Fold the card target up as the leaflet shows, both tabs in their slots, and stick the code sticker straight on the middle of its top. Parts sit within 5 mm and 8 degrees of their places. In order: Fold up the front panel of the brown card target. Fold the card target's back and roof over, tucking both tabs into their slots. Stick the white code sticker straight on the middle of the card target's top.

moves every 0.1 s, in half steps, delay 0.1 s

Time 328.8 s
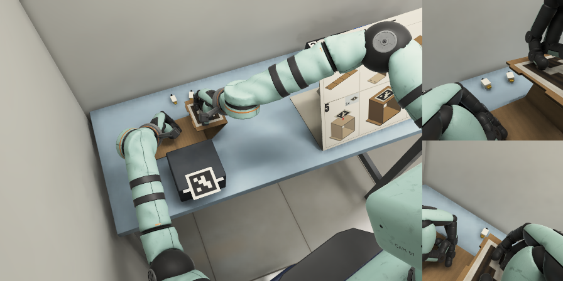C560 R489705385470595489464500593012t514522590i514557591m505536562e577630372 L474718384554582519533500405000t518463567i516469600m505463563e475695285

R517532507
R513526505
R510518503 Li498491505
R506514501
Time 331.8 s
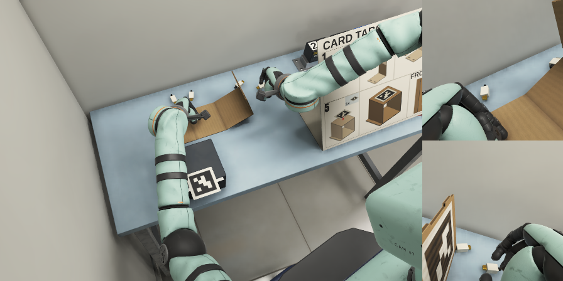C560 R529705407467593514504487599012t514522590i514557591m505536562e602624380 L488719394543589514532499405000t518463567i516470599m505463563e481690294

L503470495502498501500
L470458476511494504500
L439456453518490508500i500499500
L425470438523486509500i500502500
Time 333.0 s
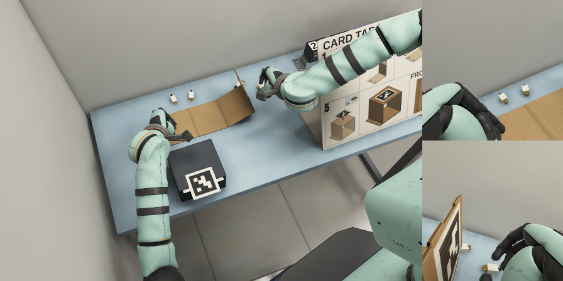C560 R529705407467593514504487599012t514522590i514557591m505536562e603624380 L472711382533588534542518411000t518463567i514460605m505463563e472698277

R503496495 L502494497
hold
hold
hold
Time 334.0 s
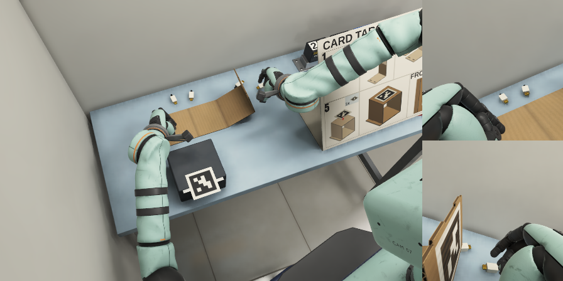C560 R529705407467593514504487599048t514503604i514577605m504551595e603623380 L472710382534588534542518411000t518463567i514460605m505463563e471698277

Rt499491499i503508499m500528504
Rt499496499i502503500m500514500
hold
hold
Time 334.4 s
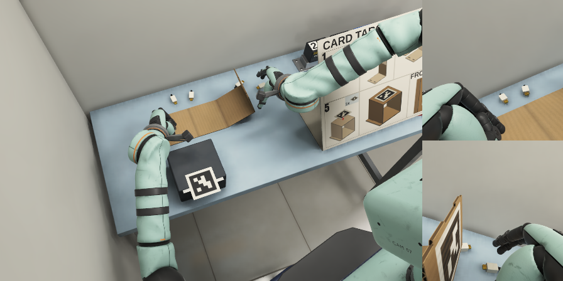C560 R529705407467593514504487599080t513490603i517589604m503588606e603623380 L472710382534588534542518411000t518463567i514460605m505463563e471698277

hold
Le514508508
Le537520517
Le551526523
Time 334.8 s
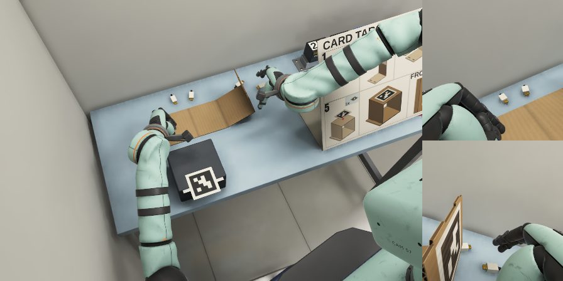C560 R529705406467593514504487599080t513490603i517589604m503589606e603624380 L472710382534588534542518411000t518463567i514460605m505463563e475701278

Le557522526
Le547514523
hold
hold
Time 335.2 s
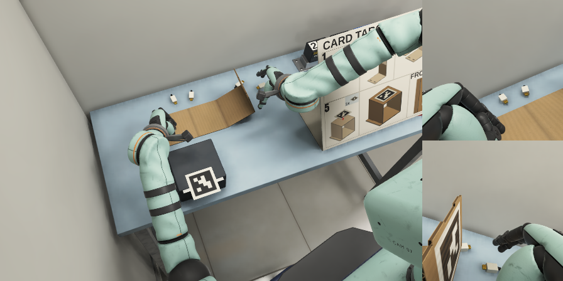C560 R529705407467593514504487599080t513490603i517589604m503589606e603623380 L473710382534588534542518411000t518463567i514460605m505463563e484704282

hold
L476504493504500500500
L452512486508500502500e474498481
L448520486510500503500
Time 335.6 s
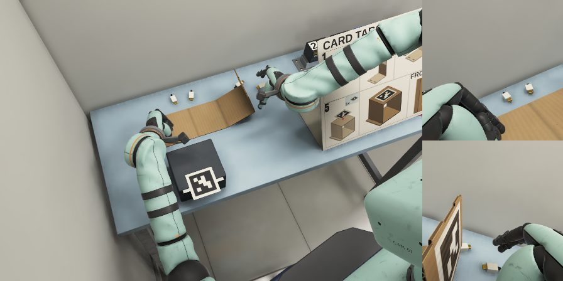C560 R529705407467593514504487599080t513490603i517589604m503589606e603624380 L467712381533587536542521412000t518463567i514460605m505463563e481704280

L456524488510500503500
L476514493
L495500497
L501496498500498500500
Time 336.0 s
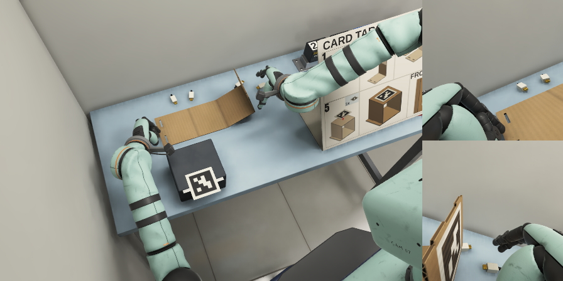C560 R529705406467593514504487599080t513490603i517589604m503589606e603624380 L461716380532586540541525413000t518463567i514460605m505463563e480705277

hold
hold
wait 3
L503496499
hold
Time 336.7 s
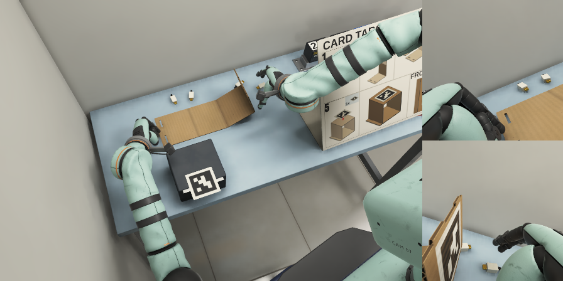C560 R529705407467593514504487599080t513490603i517589604m503589606e603624380 L461716380532586540542525413000t518463567i514460605m505463563e480705277

hold
hold
L503502502
L505512507
L504516509
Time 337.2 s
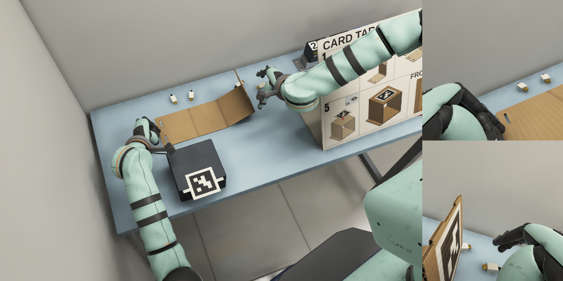C560 R529705406467593514504487599080t513490603i517589604m503589606e603624380 L461717381532586540542525413000t518463567i514460605m505463563e480705278

L504518505
L503520499
L502524497
L501522498
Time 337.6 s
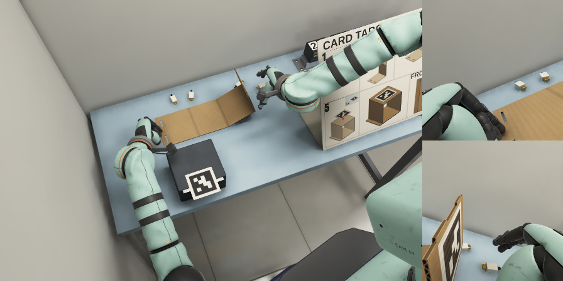C560 R529705406467593514504487599080t513490603i517589604m503589606e603624380 L462718382532585541542526413000t518463567i514460605m505463563e481704278

hold
hold
hold
hold
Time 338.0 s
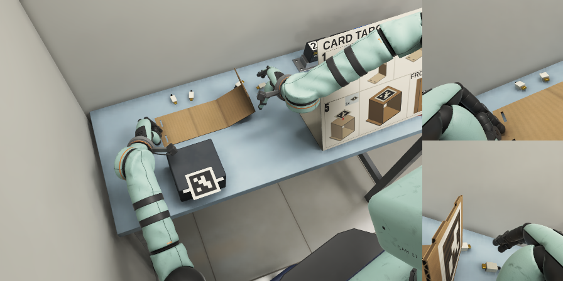C560 R529705406467593514504487599080t513490603i517589604m503589606e602624380 L462718382532585542542527413000t518463567i515460605m505463563e481704278

R494502506501508503500t500508501i500495501m500495499
R488506514503518506500t500511501i500493501m500492499 L500520500
R487510515505520507500t500515501i500488501m500489500
R483512509502518508500t500514500i500488500m500487500
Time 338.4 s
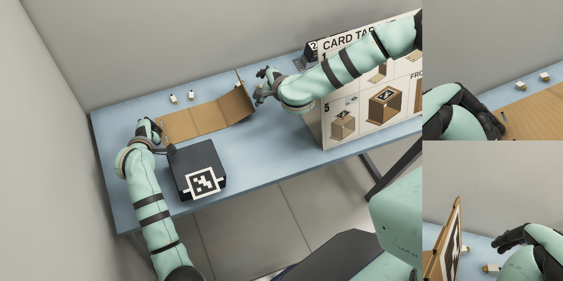C560 R527707409465592519515485598070t513500604i517582605m503582605e598626380 L462718382532585542542527413000t518463567i515461604m505463563e481704279

R466516487499512513500t500513500i500488500m500487500
R447522464496504519500t500513500i500489500m500488500 L501518498i499498500
R439524462495500516500t501512500i500488500m500488500
R440520472497500510500t501505500i500488500m500488500 L501518498i499498501
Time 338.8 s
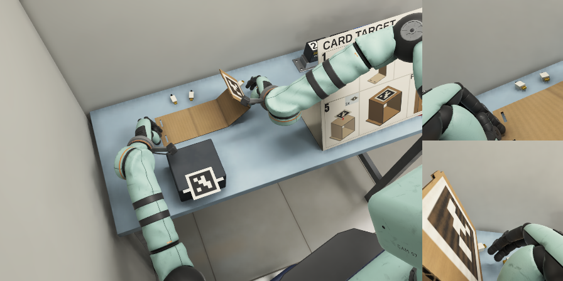C560 R517711403456588519522490597040t512515604i517567606m503567605e590633379 L462718382532585541542526413000t518463567i515461604m505463563e481704279

R451516481497500505500t500503500i500495500m500495500 Li500499500
R462510485t500502500i500496500m500495500 Li499498500
R475496490498502503500t500504500i500497500m500499500 Li499498501
R485484494493504508500t501514497i500490498m500495499
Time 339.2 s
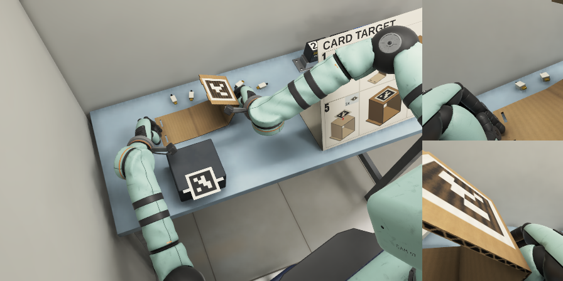C560 R508713400453587518523492597028t513519604i517560606m503560605e584637377 L462718382532585541542526413000t518463567i514460604m505463563e481704279

R490474494488508514500t502521494i500486496m500493498
R491468495483512518500t500496500i500503500m500502500 Li500499500
R490466494481514521500t500487502
R485466494479514525500t499481504m500505501
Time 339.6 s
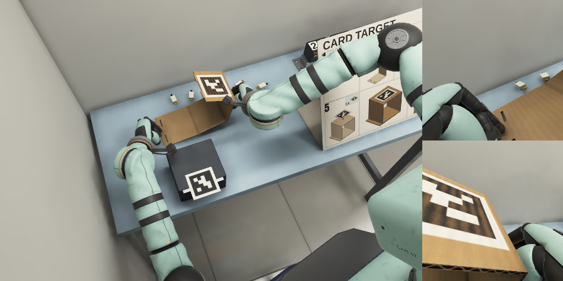C560 R506707398443581512531507595020t513525603i517556605m503559605e588635378 L462718382532585542542527413000t518463567i515460604m505463563e481704279

R478468490479514525500t500484502i500506501m500504501
R476468489477516524500t500488501
R478464490477516524500t501490500i500504500m500503500 Li499499501
R482458492479514525500t501494500i500502500 Li499500500
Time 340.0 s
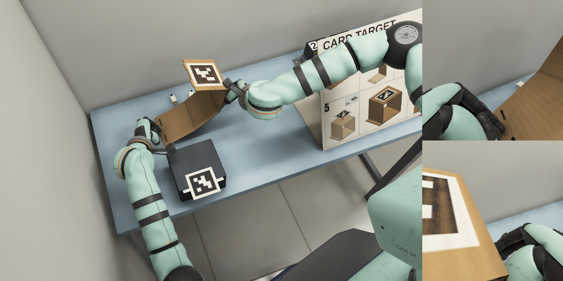C560 R501699396430571506538530587039t512511605i517562606m503563605e591636380 L461718382532585542542527413000t518463567i515460604m505463563e480704279

R491450492479514525500t501494500i500503500m500503500
R497444494479516525500t501497500 L504520500i500501500
R501444494477516524500t502498500
R501446494478514522500t501501500
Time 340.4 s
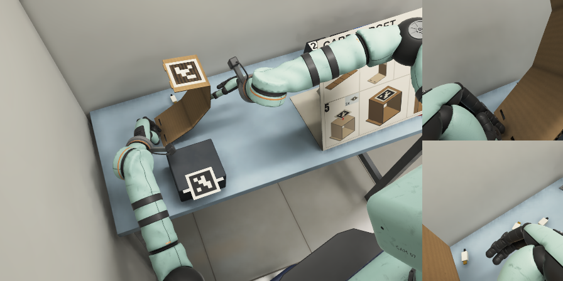C560 R500687394418557505540551576045t512507605i517565606m503565605e596634381 L461718382532585542542527413000t518463567i515460604m505463563e480704279

R489460496485510519500t501502500 L504518500i499499500
R473478498491506511500t500500499i500498500m500498500
R464494495501502498500t500504500 L503518499
R460504489512496486500t500505500 Li499499500
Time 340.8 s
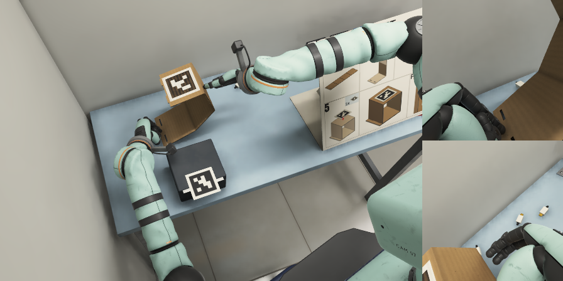C560 R495681393414551506540559570042t513509604i517564606m503564605e594634380 L462718382532585541542526413000t518463567i515461604m505463563e481704279

R457508487521492480500t500506500
R456508488523492476500t500503500i500498500m500499500
R454510487524492475500t500510499i500493499m500496499 L503518499
R456514484524492475500t500502500i501500500m501500500
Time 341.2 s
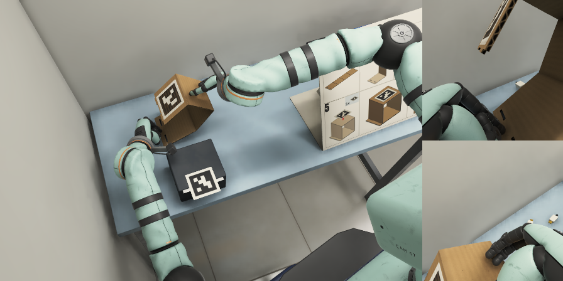C560 R485684391424564510544539581034t513515604i517561605m503563605e579631374 L462718382532585541542526413000t518463567i515461604m505463563e481704279

R455516481524492475500i500502500m500501500
R455516481524492475500t500497500
R457516482524492475500t500497500i500502500
R458516485523492476500 L502518497
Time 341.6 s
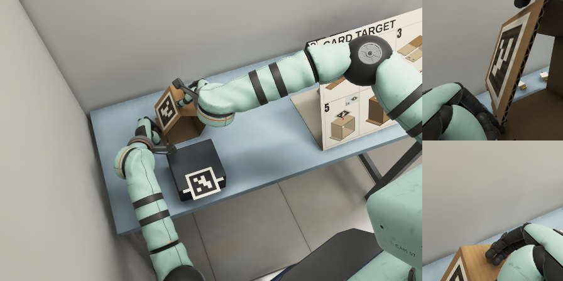C560 R476688387437576518544515589034t513516604i518563605m503563605e563631363 L462718382532585541542526413000t518463567i515462604m505463563e481704279

R461516487514494487500
R467514490
R477512496 Li499498501
R486510496500500500500
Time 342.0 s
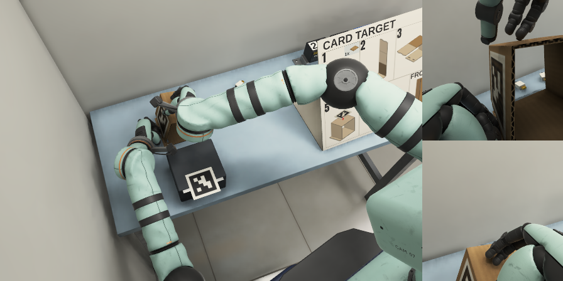C560 R469691385441578521542507591035t513515604i518563605m503563605e556636355 L462718382532585541542526413000t518463567i515461604m505463563e481704279

R494506499m500500501
Li499496501
R499500502
hold
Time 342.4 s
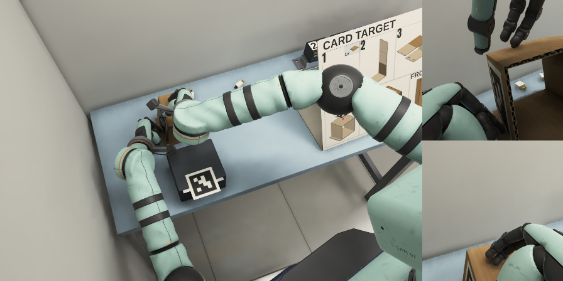C560 R468692384441578522542507591035t513515604i518563605m503563606e555637354 L462718382532585541542526413000t518463567i515460604m505463563e481705278

R497500501 Li499497501
R490502497
R482504492
R485504494 Li499496501
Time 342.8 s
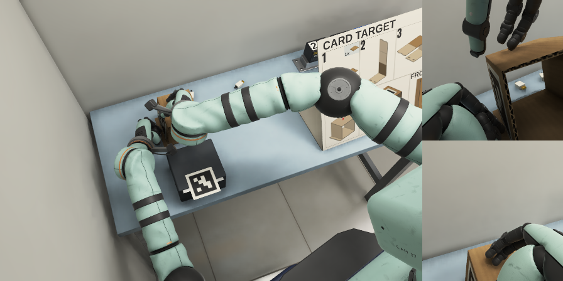C560 R466693383441578521542507590035t513515604i518563605m503563606e553639352 L462718382532585541542526413000t518463567i514460605m505463563e481704278

R496504500
R500504500m500501499
R500506500
R499508502 Li498495501
